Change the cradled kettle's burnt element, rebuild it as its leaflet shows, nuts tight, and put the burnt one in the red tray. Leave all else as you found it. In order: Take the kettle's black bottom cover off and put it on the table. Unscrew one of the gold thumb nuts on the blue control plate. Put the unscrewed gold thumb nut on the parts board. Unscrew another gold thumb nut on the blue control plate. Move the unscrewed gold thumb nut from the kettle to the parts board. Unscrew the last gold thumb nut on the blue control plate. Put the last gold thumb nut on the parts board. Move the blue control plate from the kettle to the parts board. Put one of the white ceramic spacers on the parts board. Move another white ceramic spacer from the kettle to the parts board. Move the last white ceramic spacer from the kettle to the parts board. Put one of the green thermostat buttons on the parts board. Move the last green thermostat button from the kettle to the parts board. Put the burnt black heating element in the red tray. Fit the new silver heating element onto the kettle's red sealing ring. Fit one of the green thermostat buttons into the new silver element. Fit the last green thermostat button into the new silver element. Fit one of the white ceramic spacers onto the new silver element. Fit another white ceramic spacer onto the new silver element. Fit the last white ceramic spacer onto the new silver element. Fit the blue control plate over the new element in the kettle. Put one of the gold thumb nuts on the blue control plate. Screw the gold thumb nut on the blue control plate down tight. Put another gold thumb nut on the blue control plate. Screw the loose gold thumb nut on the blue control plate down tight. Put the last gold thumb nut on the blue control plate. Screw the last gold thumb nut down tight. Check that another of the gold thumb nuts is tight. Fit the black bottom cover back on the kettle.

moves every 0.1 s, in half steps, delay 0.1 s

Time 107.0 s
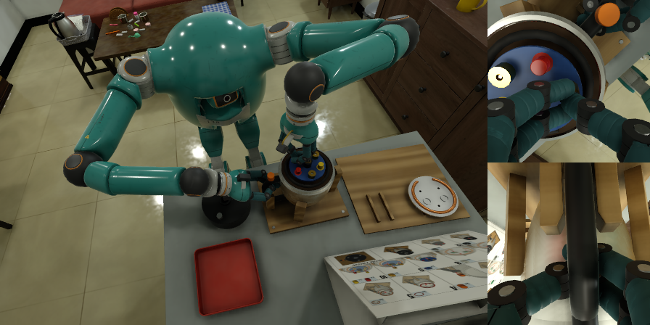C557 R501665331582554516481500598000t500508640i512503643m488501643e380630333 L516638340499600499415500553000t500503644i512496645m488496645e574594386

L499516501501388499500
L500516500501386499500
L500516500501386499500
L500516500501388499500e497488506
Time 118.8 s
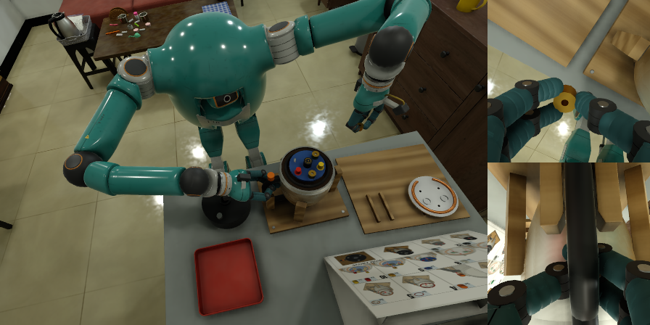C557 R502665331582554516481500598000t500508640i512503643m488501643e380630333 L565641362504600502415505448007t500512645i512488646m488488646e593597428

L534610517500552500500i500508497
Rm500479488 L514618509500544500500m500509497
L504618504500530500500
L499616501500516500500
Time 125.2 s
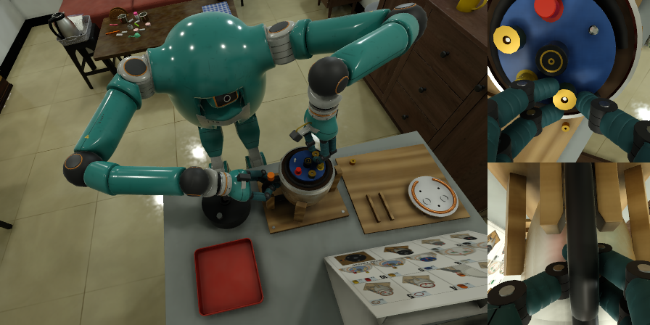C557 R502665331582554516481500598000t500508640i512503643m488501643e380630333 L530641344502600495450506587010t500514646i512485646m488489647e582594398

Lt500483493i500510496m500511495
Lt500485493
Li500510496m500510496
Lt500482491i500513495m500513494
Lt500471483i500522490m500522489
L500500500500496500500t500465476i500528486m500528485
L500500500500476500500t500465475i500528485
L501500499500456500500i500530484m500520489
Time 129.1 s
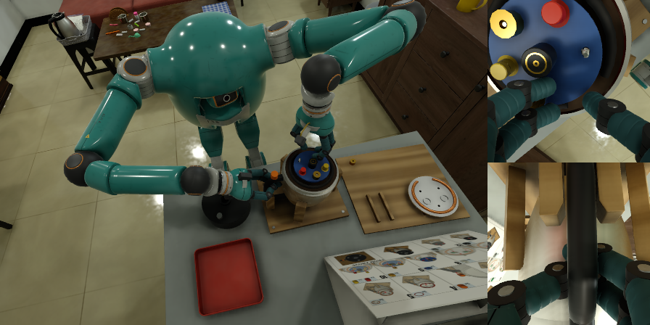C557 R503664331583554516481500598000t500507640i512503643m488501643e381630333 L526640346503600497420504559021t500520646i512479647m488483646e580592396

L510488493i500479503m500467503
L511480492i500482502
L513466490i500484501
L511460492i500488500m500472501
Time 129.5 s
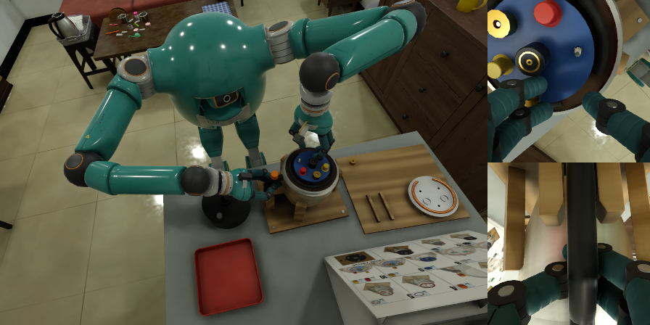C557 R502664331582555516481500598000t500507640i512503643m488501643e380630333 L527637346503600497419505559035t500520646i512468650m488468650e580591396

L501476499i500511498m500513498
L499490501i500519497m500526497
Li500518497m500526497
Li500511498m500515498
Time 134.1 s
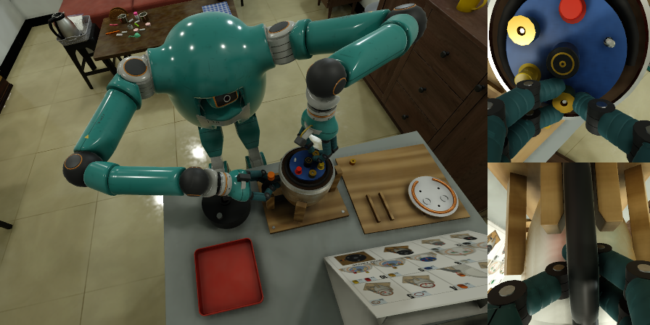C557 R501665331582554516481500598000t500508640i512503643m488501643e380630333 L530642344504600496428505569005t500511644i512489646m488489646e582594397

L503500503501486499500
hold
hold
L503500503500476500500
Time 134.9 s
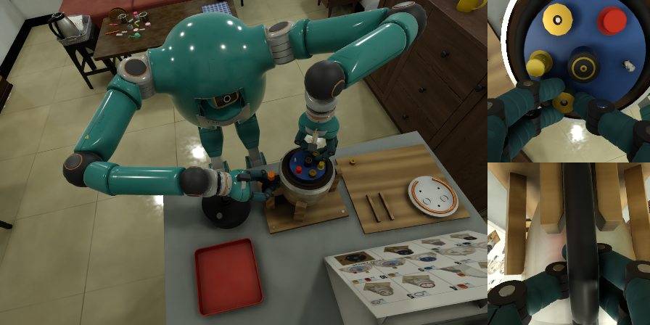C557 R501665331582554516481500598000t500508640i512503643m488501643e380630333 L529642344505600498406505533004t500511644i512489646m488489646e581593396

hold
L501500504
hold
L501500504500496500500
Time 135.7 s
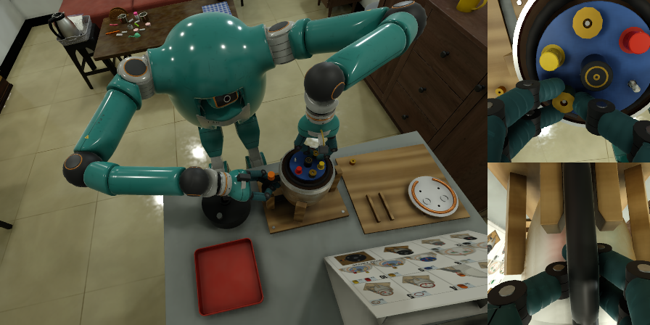C557 R501665331582554516481500598000t500508640i512503643m488501643e380630333 L529642343505600500400505502004t500511644i512489646m488489646e580592396

L499500504501466499500
L500500506
Rm500478487
hold
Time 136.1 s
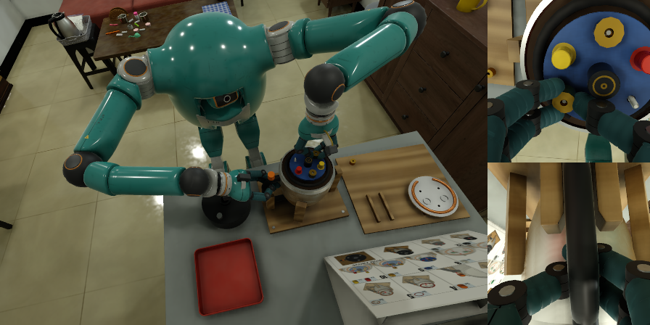C557 R501665331582554516481500598000t500508640i512503643m488501643e380630333 L529642343505600501402505482004t500511644i512489646m488489646e579591395

hold
L500500503
L500500500t500474484i500523488m500521489
Lt500490496i500508497m500508497
Lt500501500i500499500m500499500
L501500501t500502500i500498500m500498500
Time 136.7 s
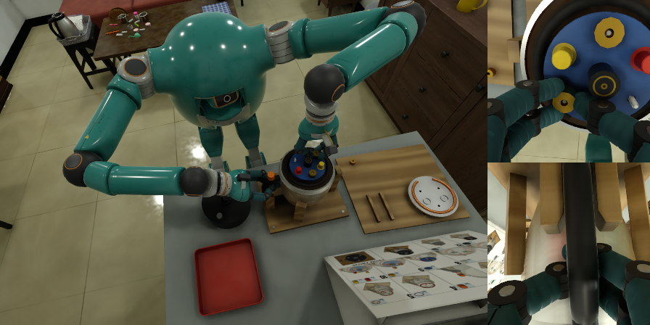C557 R501665331582554516481500598000t500508640i512503643m488501643e380630333 L529642343505600501402505482006t500511644i512488646m488489646e579591395

Lt500502500i500498500m500498500
hold
L500500500
L500496500
L500488500
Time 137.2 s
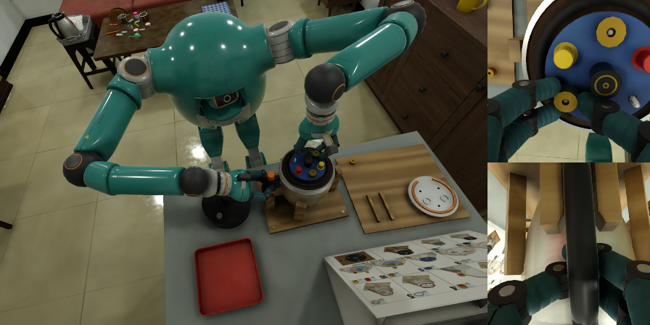C557 R501665331582554516481500598000t500508640i512503643m488501643e380630333 L529641343505600501402506482011t500514644i512485646m488486646e579591395

L499482499t500499499
L497478500500508500500t500498499
L497480500500546500500e500496503
L499484501500588500500t500501501i500499500m500499500e503498506
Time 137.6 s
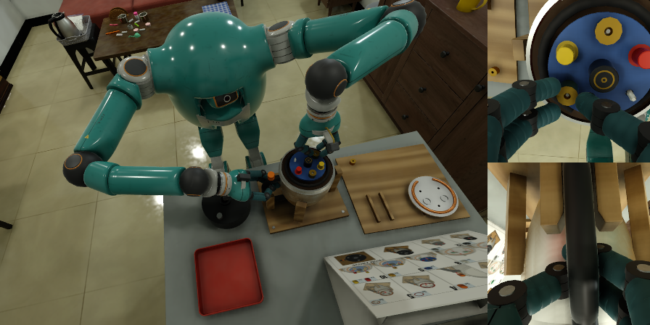C557 R501665331582554516481500598000t500508640i512503643m488501643e380630333 L530638343505600501401506484011t500514644i512486646m488486646e579590395

L500486500500608500500t500503501m500498500e507504507
L500486500501612501500e507504507
L501490499501612501500i500499500
L504494499500604500500
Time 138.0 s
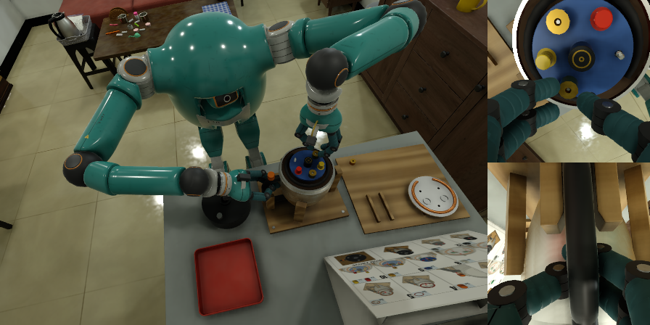C557 R501665331582554516481500598000t500508640i512503643m488501643e380630333 L530635343505600497416506554014t500516645i512485646m488485646e580590396

L503498500500566500500
L500498500
hold
hold
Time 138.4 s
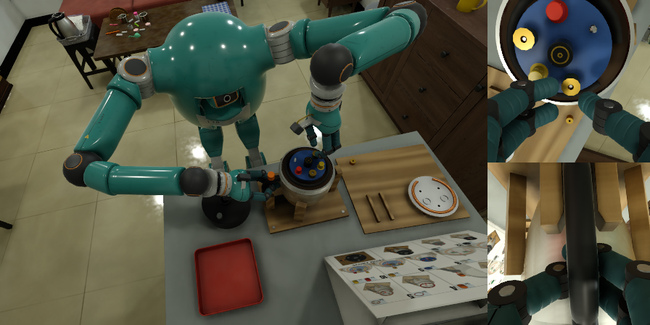C557 R501665331582554516481500598000t500508640i512503643m488501643e380630333 L530634343503600495453506588015t500516645i512484647m488484646e581592397

L497502500501528501500t500497500i500504500m500503500
L497502500501556501500t500496500i500505500m500504500
L500504500504568501500e501502501
Ri500480488 L500504500504568501500t500496501i500505500m500504501
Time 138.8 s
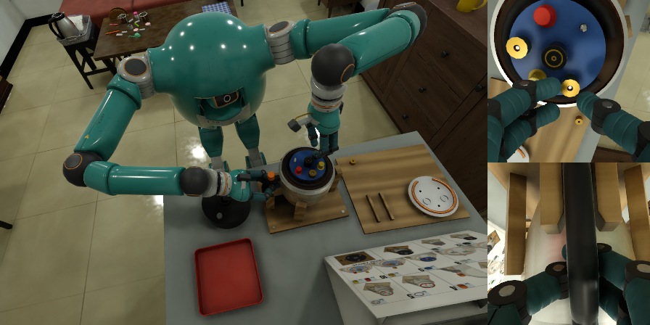C557 R501665331582554516481500598000t500508640i512503643m488501643e380630333 L530634343501600495471505596011t500514645i512487647m488486646e581593397

L497504500503568500500t500496501i500505500m500504501
L497504500503568500500t500496500i500505500m500504500
L499504499503568500500t500495500i500505500m500506500
L499504499503564500500t500498499i500501499m500502499
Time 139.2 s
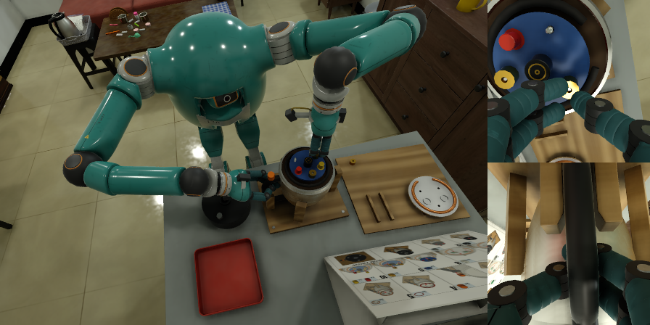C557 R501665331582554516481500598000t500508640i512503643m488501643e380630333 L530635343499600498522502597001t500510646i512492647m488491647e582595396

L499502499503552500500t500495498i500503498m500504498
L499500499501538499500t500491496i500507497m500507497
L499502501501530499500t500490495i500508497m500508497
L499502501501528499500e500520489
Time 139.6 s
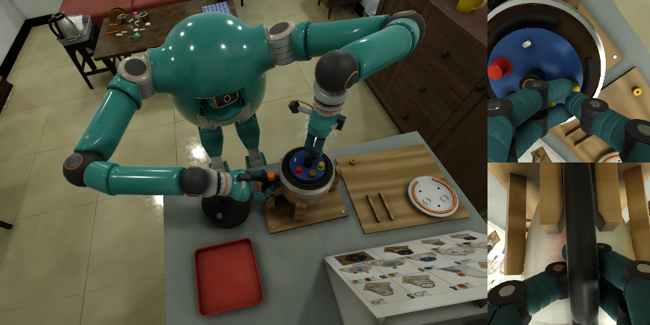C557 R501665331582554516481500598000t500508640i512503643m488501643e380630333 L530636343499600500560501580000t500504644i512496645m488496645e581597394

L499500499500524500500e500538480
Lt500493497
hold
L499500501
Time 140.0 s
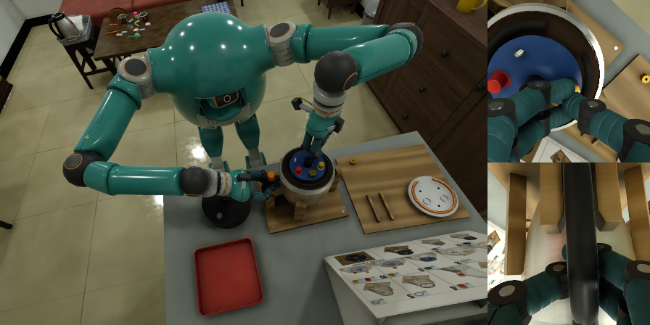C557 R501665331582555516481500598000t500508640i512503643m488501643e380630333 L530636343499600500571500571000t500504644i512497645m488496645e582602392

hold
L500502500
L501508499501500499500
L501516499e501514496
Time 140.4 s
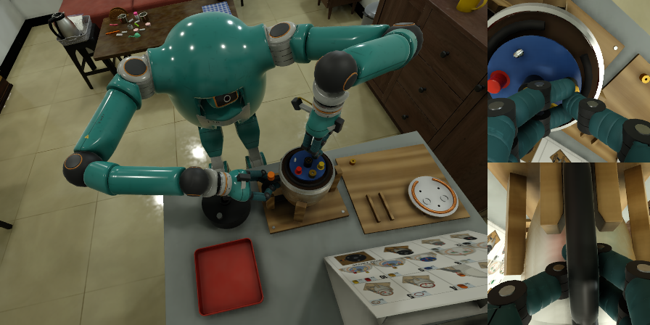C557 R501665331582554516481500598000t500508640i512503643m488501643e380630333 L530636343500600500570500571000t500504644i512497645m488496645e582602392

L499520499
L497520500499478499500
L499522499499432499500
Rm500479487 L499524499501396499500
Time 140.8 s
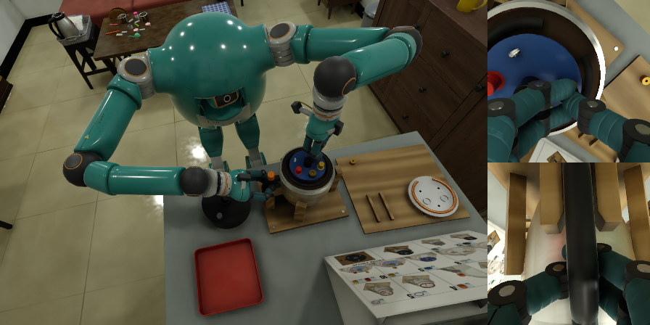C557 R501665331582555516481500598000t500508640i512503643m488501643e380630333 L530639343500600499561500580000t500504644i512497645m488497645e582603392

L499524499503382500500
L499524499501380499500e504496507
L499524499501378499500e503490509
L499522499501380499500e500490506
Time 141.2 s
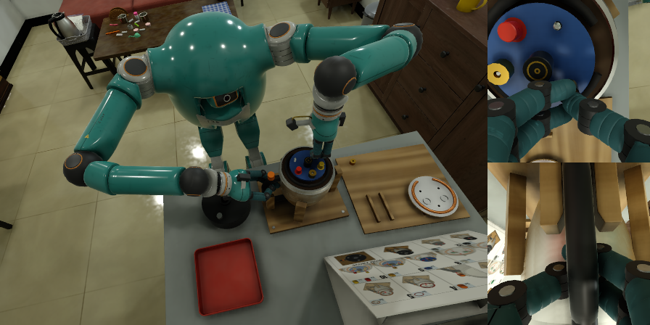C557 R501665331582554516481500598000t500508640i512503643m488500643e380630333 L530639343500600500479500598000t500504643i512497645m488497645e582601393

L499518499501380499500
L500516497501380499500
L500516497500380497500
L500516497500378497500e500490506
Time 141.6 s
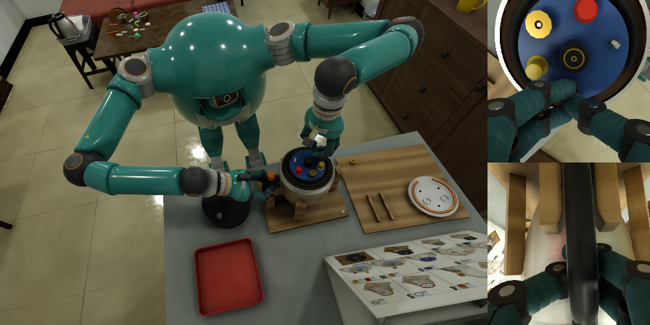C557 R501665331582554516481500598000t500508640i512503643m488500643e380630333 L530639343499600500417499555000t500504643i512497645m488497645e582600394

L500516497501378499500e500490506
L500516497501380499500e500490506
L500516497501380499500
L500516497500380497500
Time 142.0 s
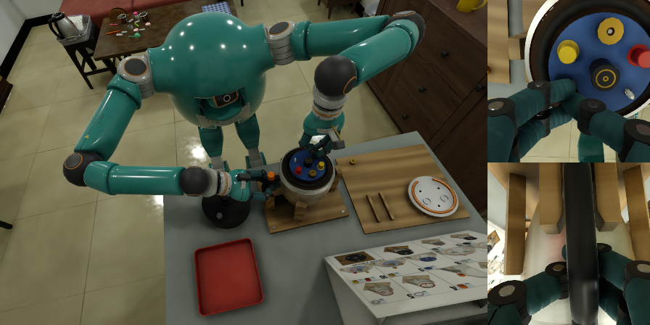C557 R501665331582554516481500598000t500508640i512503643m488500643e380630333 L530638343499600500405499470000t500504643i512497645m488497645e582597395

L503516497501380499500
L503516497501380499500
L501516499501378499500e499490504
L501516499503380497500e499490504
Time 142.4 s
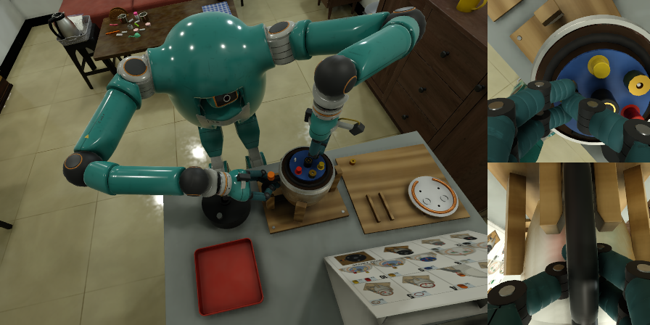C557 R501665331582554516481500598000t500508640i512503643m488500643e380630333 L530638343499600499474499403000t500503643i512497645m488496645e582594396

L503516500501380499500e499492504
L503516500501378499500e499492504
L503516500503378497500e499494501
L501516501503380497500e497494500
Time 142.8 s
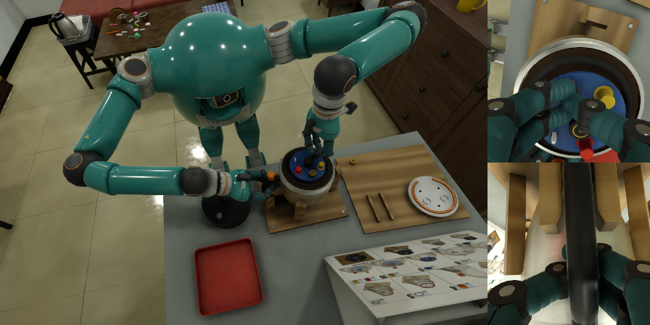C557 R501665331582554516481500598000t500508640i512503643m488500643e380630333 L530638343499600498550499413000t500503643i512497645m488496645e581592397

L501516501501380499500e497492503
L501516501501380499500e499492504
L500516500503380500500e499494501
L500516500503400500500e499494501
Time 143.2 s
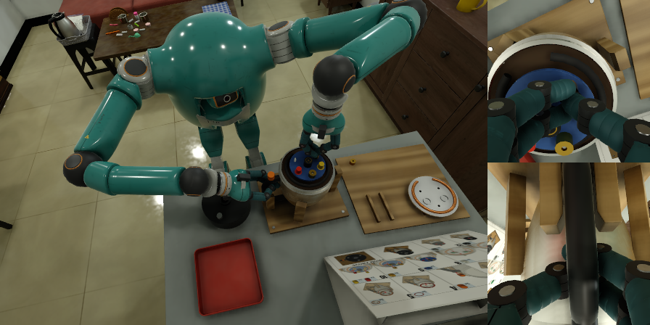C557 R501665331582554516481500598000t500508640i512503643m488500643e380630333 L530638343500600499600500495000t500503643i512497645m488496645e580590398

L500516500503438500500
L499516501503468500500
L499516501501478499500
L499516501501480499500
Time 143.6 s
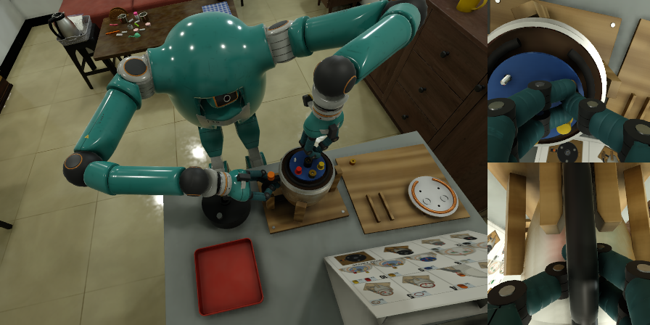C557 R501665331582554516481500598000t500508640i512503643m488500643e380630333 L530638343500600499593500536000t500503643i512497645m488497645e580589398

L500516500503482500500
L500516500503482500500
L499516501501480501500
L499516501501480501500
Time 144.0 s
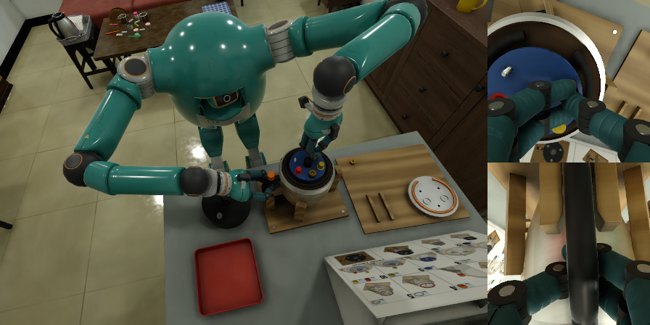C557 R501665331582554516481500598000t500508640i512503643m488500643e380630333 L530638343501600499587500549000t500503643i512497645m488497645e580588398

L497518500503482500500e496490501
L496518501501482499500e483458511
L496518501503482500500e473434521
L496518501503482500500e466428522
